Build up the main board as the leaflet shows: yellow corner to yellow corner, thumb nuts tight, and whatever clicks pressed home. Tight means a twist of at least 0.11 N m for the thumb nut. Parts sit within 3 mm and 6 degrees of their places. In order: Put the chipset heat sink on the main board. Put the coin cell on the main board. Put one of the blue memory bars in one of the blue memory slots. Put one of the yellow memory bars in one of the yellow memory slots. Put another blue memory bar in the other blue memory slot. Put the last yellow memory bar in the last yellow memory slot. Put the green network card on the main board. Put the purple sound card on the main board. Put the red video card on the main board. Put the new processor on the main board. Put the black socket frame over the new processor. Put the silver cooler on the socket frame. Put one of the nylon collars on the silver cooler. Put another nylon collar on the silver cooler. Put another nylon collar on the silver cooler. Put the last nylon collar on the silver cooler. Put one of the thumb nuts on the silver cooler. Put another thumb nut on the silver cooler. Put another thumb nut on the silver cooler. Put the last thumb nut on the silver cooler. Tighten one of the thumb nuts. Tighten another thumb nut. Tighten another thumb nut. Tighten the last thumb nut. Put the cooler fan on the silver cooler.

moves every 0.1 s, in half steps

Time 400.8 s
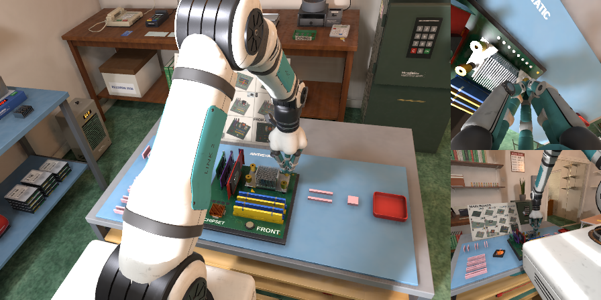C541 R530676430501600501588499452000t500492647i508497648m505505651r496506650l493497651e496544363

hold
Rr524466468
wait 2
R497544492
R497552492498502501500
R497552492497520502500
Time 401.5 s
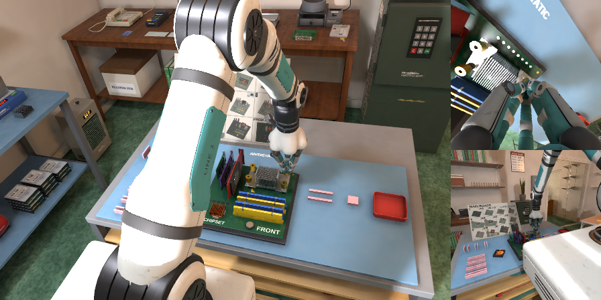C541 R530676430502600501587499450000t500492647i508497648m506505651r496506650l494497651e496544364

R497552492498540504500
R497552492498548504500
R497552492498550501500
R497552492498550501500
R497552492497550502500
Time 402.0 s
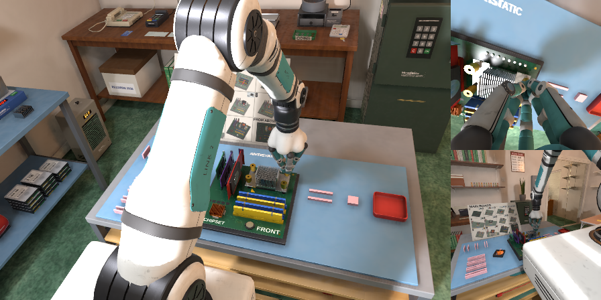C541 R530676430501600501557500418000t500492647i508496648m506505651r497506650l494498650e496544364

R500552493497550502500
R500552493498550501500
R499552491500550503500
R499552491500550503500
R500552493497550502500
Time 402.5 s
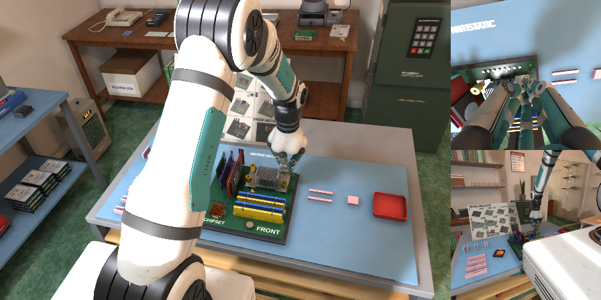C541 R530676430501600501515501401000t500492647i508495648m506504651r498506650l494498650e497544363

R500552493497550502500
R499552491498552501500
R499552491498548501500
R499552491497530502500
R499552491497512502500
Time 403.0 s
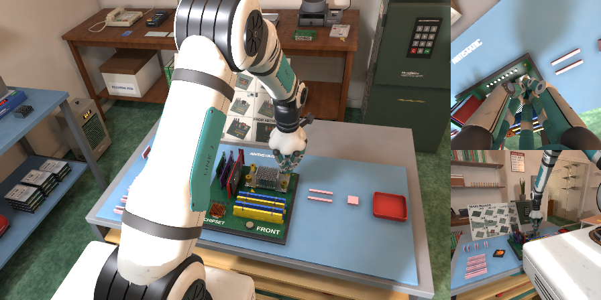C541 R530676430501600501479501402000t500492647i508495648m507504651r499507650l494499650e497544364

Rm471467466
hold
R499546491
R499520496
R502492499m471467467
R502484499m472467467
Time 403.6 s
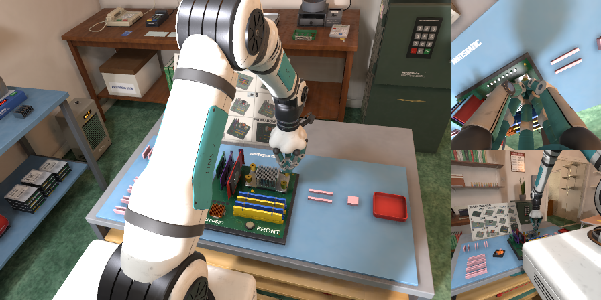C541 R530675430500600500478500402000t500492647i509496648m506504651r497507651l493498651e496544363

R502482499500494500500t500525482i465513470m474468469r523466468l539512470
R499490496500458500500t500517487i474510479m480477480r516475480l529509479
R500496497500420500500t500502496i493504492m493494491r504492491l508502493
R500498500500404500500t500491500i506499498m504509498r494506497l493497497
R500498500500402500500t500491500i508498499m504508496r491510499l492497496
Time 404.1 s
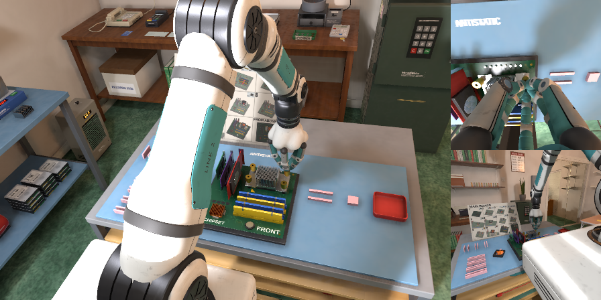C541 R530673430500600499536499407007t500488646i512495646m508508649r494510648l490497649e496543362

R500498497501400502500m504509498r494506498l491497497
R500500497501406502500t500502500i498501500m497497499r503495498l502501500
R500500497500442500500t500505500i496502500r505493498l505502500
R500502497500480500500m496495499r504494499l506502499
R500504497t500505500i495502500m496495499r504495499l507502498
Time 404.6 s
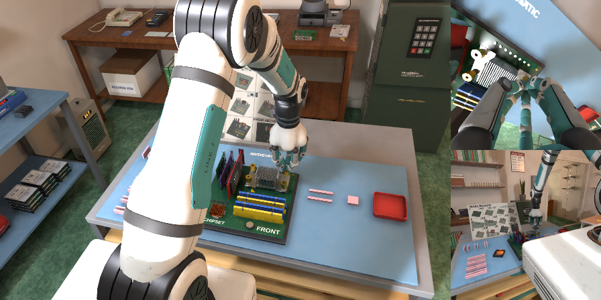C541 R530673430500600500580500439007t500488647i513496647m507509648r493509647l489496648e496543362

R500506497t500505500i495502500m495493501r504494501l508503501
R500506497t500505500i495502500r504494502
R499506498t500507499i492503501m495494499r504494500
R499506498t500504498i491503500m494493496r505493497l509503497
R499506498t500511494i486505491m488485491r511485491l519506491
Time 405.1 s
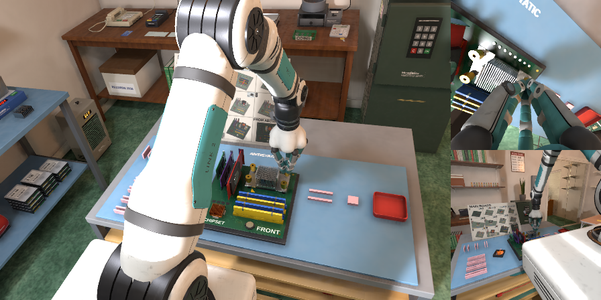C541 R530675430500600500579500439003t500489649i510496651m505507651r494507651l490496652e496544363

R500508497t500519488i474509479m481475482r519474482l531510481
R500510497t500527481i465512467m475466469r526465469l542515468
R499514496t500527480i465513467m474465467r527464466l542515466
R499520496i465513468
R496526495
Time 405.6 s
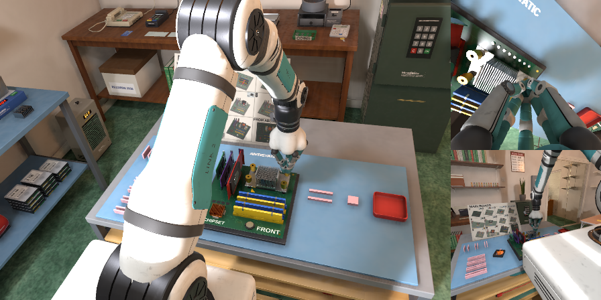C541 R530676430501600500579500439000t500491648i509495649m506503650r497505650l494496650e497544363

R496530495t500527481m473467467l541515467
Rl541515467
R496530495l541515467
Rl541515467
Rl541515467
R496532495l541515467
R497542492l541515467
R499552491498502501500l541515467
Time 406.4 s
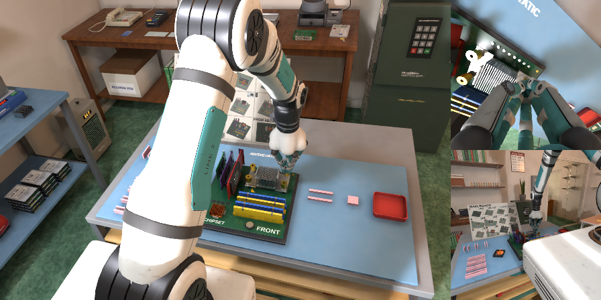C541 R530676430501600501579500439000t500491648i509494649m506503650r497505650l494496650e497544364

R499554491497516502500
R497554492497530502500
R497554492497538502500
R497552492495540504500
R497552492495540504500
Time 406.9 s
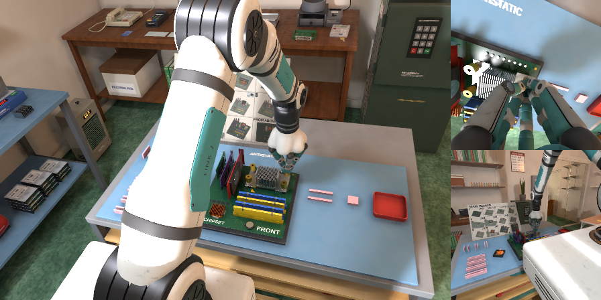C541 R530676430501600502558501418000t500491648i509493648m507502650r498505650l494497650e497544364

R497552492497538502500
R497552492497538502500
R497552492495536504500
R497552492495522504500
R497552492497508502500
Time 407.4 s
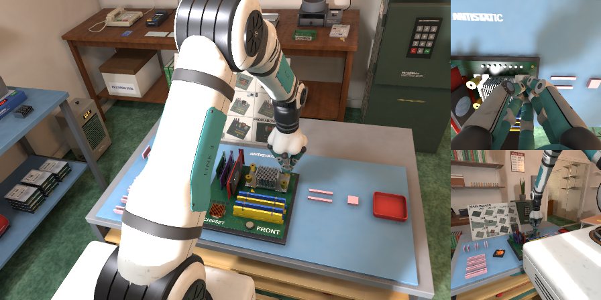C541 R530676430501600501534501406000t500491648i510492649m507501649r500506649l495498650e497545364

hold
hold
R499552491497516502500
R499554491497530502500
R499554491495522504500
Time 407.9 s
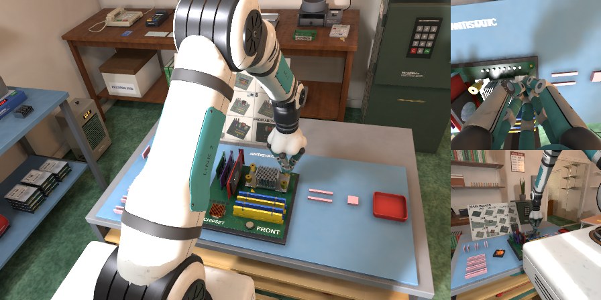C541 R530677430502600502521501402000t500491648i510491649m508500649r501506649l495499650e496544364

hold
Rr520465469
hold
R499552491498504504500
R499554491498516504500
R499554491497528502500
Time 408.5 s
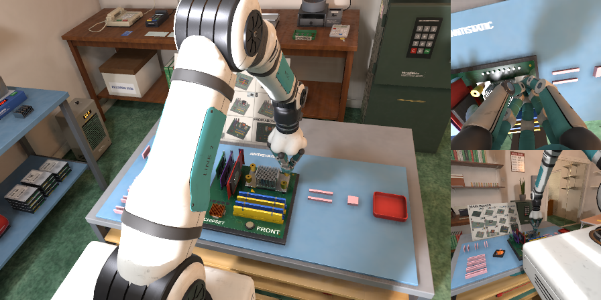C541 R530677430501600502513502401000t500491648i510490649m509499649r502506649l495499649e497544364

R499554491495522504500l540512468
hold
hold
R500552493497516502500
R500552493497530502500
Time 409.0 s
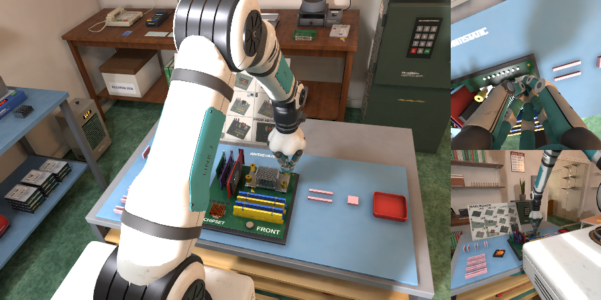C541 R529677430502600501498502400001t500491648i510489649m510498649r504506648l496501649e496544364

R501552492497522502500
Rr517465470l539510469
hold
hold
R503552490496518505500
R503552490496530505500
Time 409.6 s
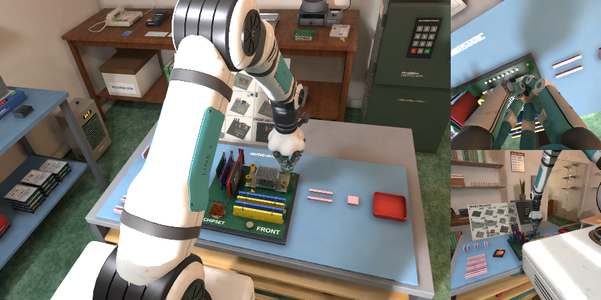C541 R529677430502600502487502401003t500491648i510489649m511498649r505506648l496501649e496544364

R503552490495522504500
hold
hold
R505518494
R506488498
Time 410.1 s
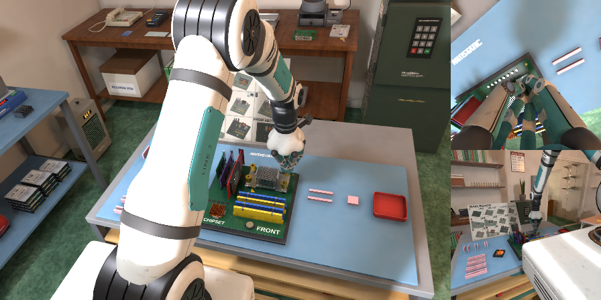C541 R529677430502600501478501402005t500491647i510488649m512497649r507506647l497502648e496544364

R506480498
R508478497501494502500t500526481i464519468m468473469r515466471l537508470
R508476497503458500500t500518487i472516477m474480478r510474481l527505481
R501488494500420500500t500500496i490513490m487500492r492491495l501497495
R499500498500404500500t500484504i517511504m499525504r474510505l481484504
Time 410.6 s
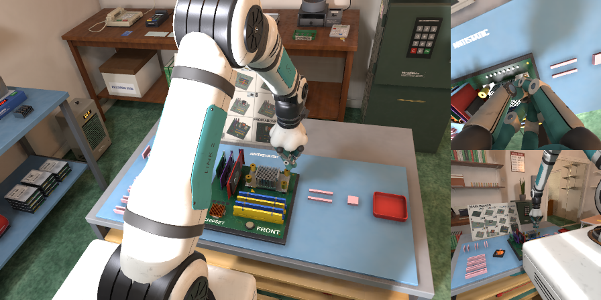C541 R530673430500600500509500400008t500501641i497483642m512487643r517504642l504514642e496542362

R500502500500400500500t500482505i519510505m502526505r473511505l478486505
R502500499500400500500t500482507m502523505r479506503l484486504
R502500499500408500500t500494506i501512501m493507503r494499503l502494502
R502500499500442500500t500505502i496506500m492498499r500495500l507497500
Rt500508501i495504500r502494500l509499499
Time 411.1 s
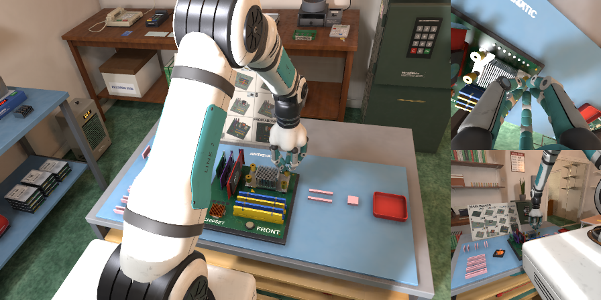C541 R530673430500600500579500438009t500487647i513495647m509510649r494511648l487497649e496543362

R500504497t500508499i494502499m494493500r504492500l509501500
R500506497500500500500t500507499i493502499m495494501r505493501l508502501
R500506497i492503501
R499506498t500504498i491503501m495494498r504493498l508502498
R500506497t500510494i488504492m489487492r509486492l516504492
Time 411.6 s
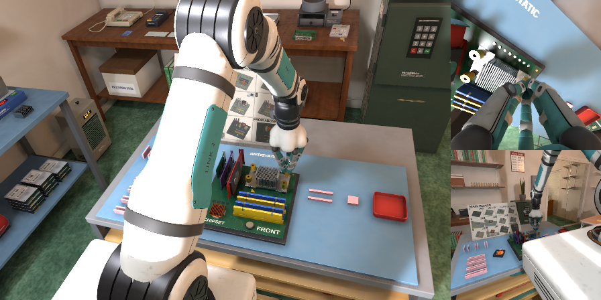C541 R530675430500600500579500439004t500491649i511497651m507508652r494509652l490497652e496543363

R499506496t500515491i481506485m485480487r514479487l524507487
R499508496t500525484i469510472m476469474r523468474l538512474
R499510496t500528480i465512468m474466468r526463467l542513468
R499514496i465513470m476469471r525463468l541512469
R499522496t500527481m476470471
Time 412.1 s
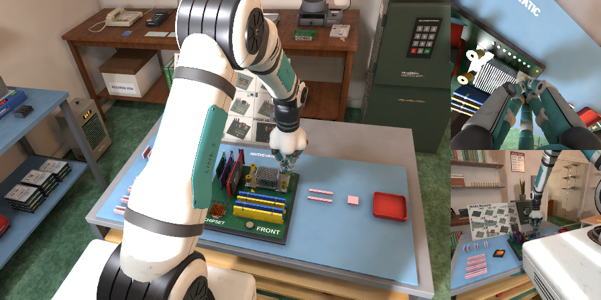C541 R530676430501600500579500439000t500492648i510494649m504502649r497508651l493499650e496544363

R498528494
R497532492t500525483i468513474m478473475r522466472l537511473
R497534492t500521486i473511479m481478481r519471478l531509479
Rt500517490i479510485m485483487r515476484l525507485
Rt500513493i484508490m489489492r511482490l518505491
Rt500512494i486507491m491491494r509485491l516505492
Ri485508491r510484491
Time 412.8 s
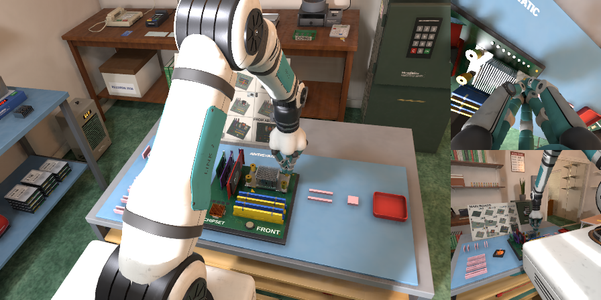C541 R530676430502600501579499439000t500491649i511493649m504501649r496508651l493498651e496544363

Rt500513493i484508490m490490493r510483490l518505491
Rt500514492i483508489r511482490l518506490
R495536494t500515492i482509489m489489492r511481489l520506490
R496542491t500516491i480509487m488487490r513479487l522507488
R495550489498502504500t500517491i479509486m487485489r514478486l524507487
R495552489498516504500r514478486
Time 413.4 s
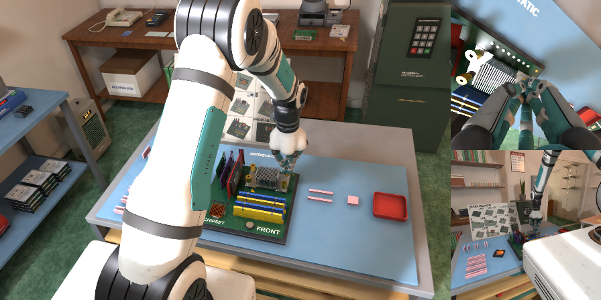C541 R530676430502600502579500439000t500491649i511494649m503501649r496508651l492498651e496544363

R493552490495532504500t500517490i479509485m486485488r514477485l524507486
R494552492495538504500t500516491i481509487m488487490r513480487l522507488
R494552492496540505500t500521487i474511481m483481484r517473481l530509482
R493552490498540504500t500522486i473512480m482480483r519473480l531508481
R493552490498538504500i472512479m481479481r519471478l532508479
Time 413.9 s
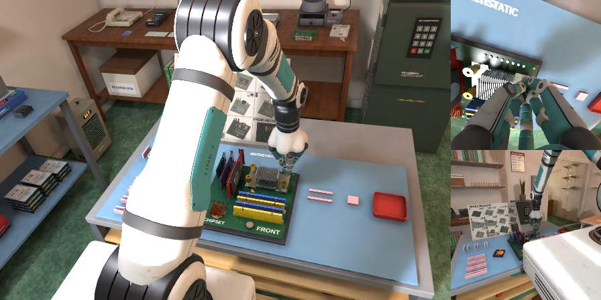C541 R530676430502600501555500416000t500491649i511493649m504500648r497507651l493500650e496544364

R494552492498536504500t500523485i471513478m480478480r519471478l533508478
R494552492496536505500t500522486i472513479m481480482r517472479l531507480
R494550492496524505500t500519489i476511484m483483486r513476484l525506485
Rt500519488i475511482m481482484r513474483l526504484
Ri473512481m480480483r514473482l528505483
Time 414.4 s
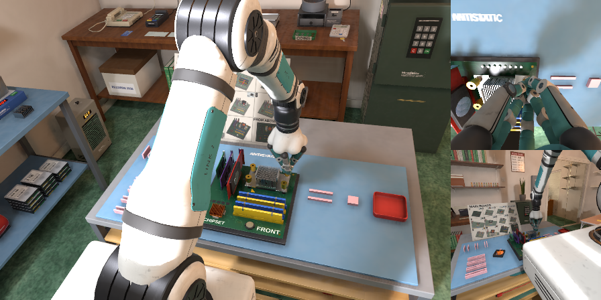C541 R530676430501600501534500406000t500492648i512493649m506501649r500509651l494502649e497545364

Rt500520487i472512480m480479482r515471480l529505482
R496550491497502502500t500521486i471512478m479478480r516470479l530505480
R496550491497516502500t500522486i470513478m478477480r516469478l531505480
R496550491497528502500t500523485i469513476m477476478r517468477l533506478
R496550491497522502500t500523484i468514475m476476477r517468476l534506477
Rt500524484i467514474m475475476r517467475l535506476
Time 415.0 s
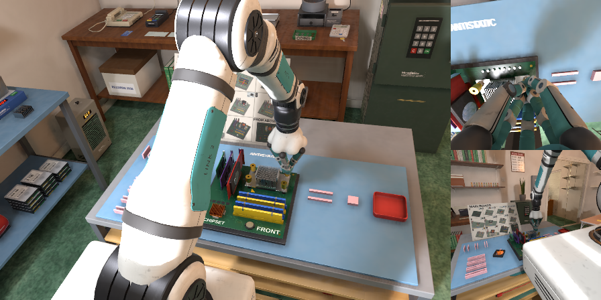C541 R530676430501600501521501402000t500492648i512492649m507501649r501508650l495503649e497545364

Rt500525483i466515473m474474475r518466474l536506475
Rt500526482i465515471m474473473r518465472l537506473
R499548491497504502500m473472472r519464471l538506472
R499548491497516502500t500527480i464516469m472471470r520464469l539507470
R499550491498528504500t500528480i463516468m472470469r520463468l540507469
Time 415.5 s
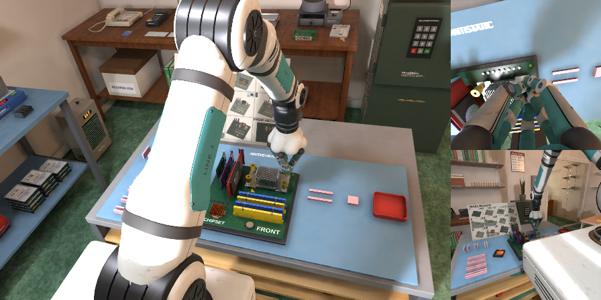C541 R530676430501600501513501401000t500492648i511491649m508500649r501508650l495503649e496544364

R499550491497522502500
hold
hold
R499524491i464516469m471471469r520465469l539507470
R499500491497496502500t500520485i471513477m478481481r514473478l529505479
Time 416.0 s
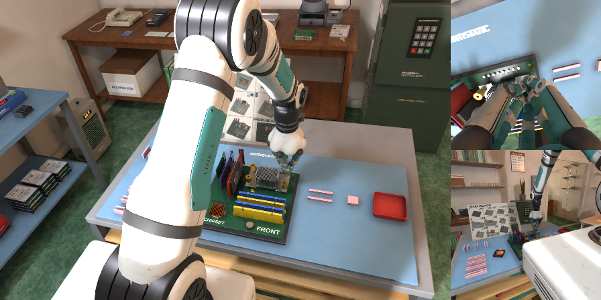C541 R529676430501600500507500400001t500492648i510490649m509500649r503508649l495503649e496544363

R497482490497464502500t500505495i488508490m489496492r500490494l509499492
R495468489498426501500t500493500i501503497m501508498r490503499l492494499
R487466492501406502500t500493500i502503498m503512500r489507500l492494498
R481482494501398502500t500495500m504511500r489503500l493494499
R479496495500394500500i500504499m501507499r496500497l496496499
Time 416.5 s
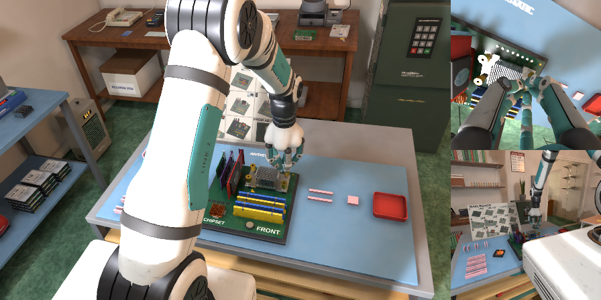C541 R526671428500600500574500433014t500486647i513493647m510510648r492514649l488497647e494540360

R480498497500394500500i500503499r498498497
R482498496500396500500
R481498494500396500500
R482498496500394500500
R483500497498394501500
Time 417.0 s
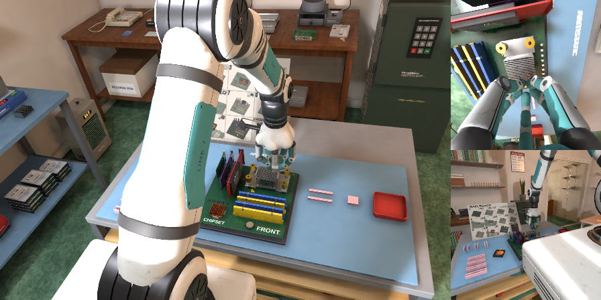C541 R521671428500600500596500526013t500486647i513495646m509511646r491512646l486495647e491539359

R485500496498394501500
R485500496500396500500
R485498496500396500500
R484500495500394500500
R485500496500394500500
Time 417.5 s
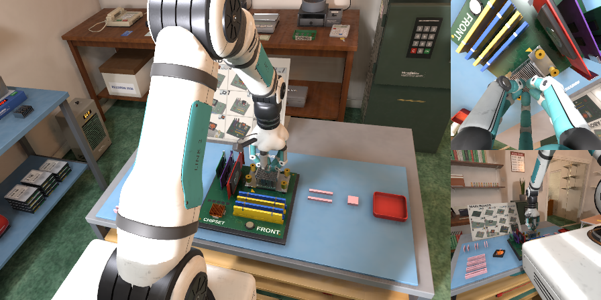C541 R517671427501600500530500595013t500486647i513495646m509511646r491512646l486495647e489538359

R485500496498394501500
R485500496498394501500
R484500495500396500500
R484500495501396502500
R483498497500394500500
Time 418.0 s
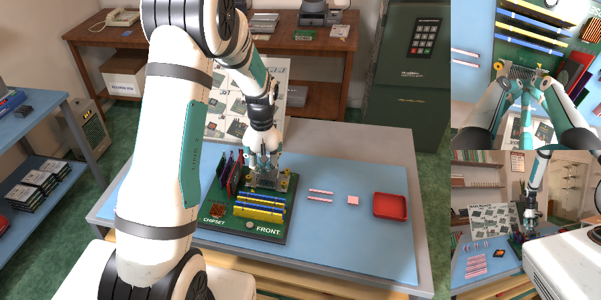C541 R512671427500600500436500577013t500486647i513495646m509511646r491512646l486495647e487537359

R483498497500394500500
R482498496500394500500
R481498494500394500500
R481500494500394500500
R481500494500392500500
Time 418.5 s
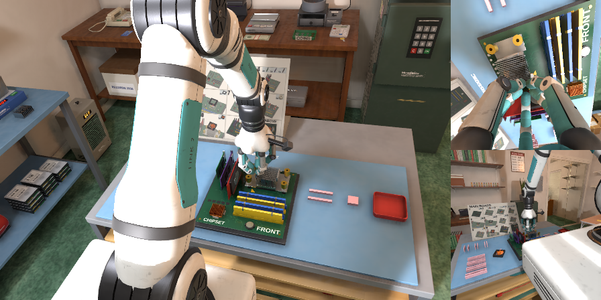C541 R507671426501600500401501487013t500486647i513495646m509511646r491512646l486495647e485536358

R479500495498392501500
R478502494498398501500
R481504494500414500500
R485506496501430502500
R490508497501450502500
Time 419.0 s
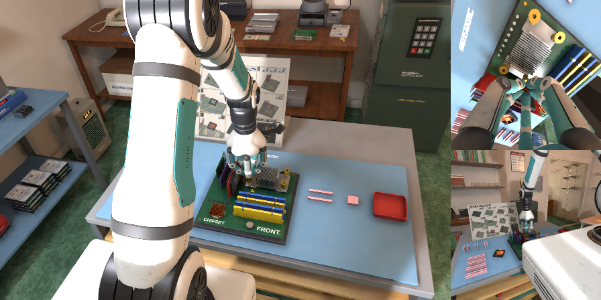C541 R501672426500600500442500419013t500486647i513495646m509511646r491512646l486495647e483535358

R496510498500468500500
R499506498500484500500
hold
hold
R502496496t500502500i499501500m499499500r501499500l502501500
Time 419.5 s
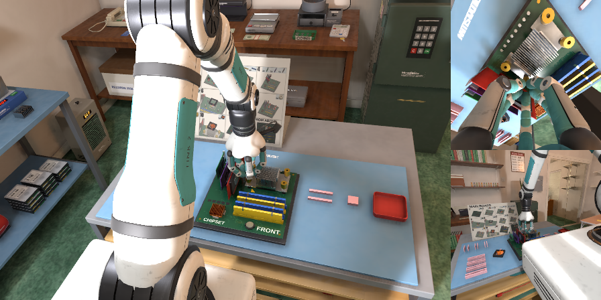C541 R501673426500600500451500413013t500486647i513495646m509511646r491512646l486495647e483536359

Rt500505500i496502500m497497500r503497500l505502500
R503500498t500505500
R502506499t500506500i495501500m497496500r503496500l505502500
R500510497t500506500i494501500m497495500r503495500l507502501
R499512496500508500500t500507499i493502501m496495499l508502501
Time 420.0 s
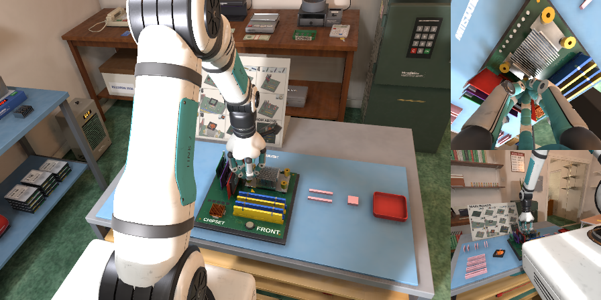C541 R501675426500600499450500413006t500490649i511497649m507510648r493510648l489497650e483536360

R502510496500544500500t500506498i492502501m495493501r505493501
R502506496502580499500t500510495i488503495m493490496r507490496l513504495
R502508496500598500500t500517490i479506486m488483486r512482486l524506488
R502510496500604500500t500522487i474508480m484478479r516477479l530508482
R501508494500604500500t500517490i478507485m487482484r512482484l525507486
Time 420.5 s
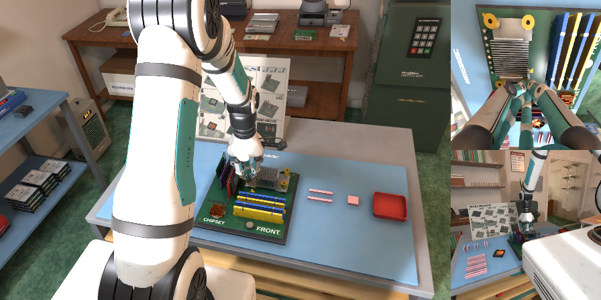C541 R501675426501600500403501475003t500492649i508498649m506508649r495509649l494500650e483537360

R501508494500604500500t500517489i477507485m487482485r512480484l525506485
R501506494498604501500t500518489i477507485m486481485r513479484l525506485
R498506494498604501500t500519488i475507483m485479483r514478482l527507483
R498508494500604500500t500521487i472508480m484477480r516476480l531508480
R498508494500602500500t500522486i471509479m483476479r516475479l532508479
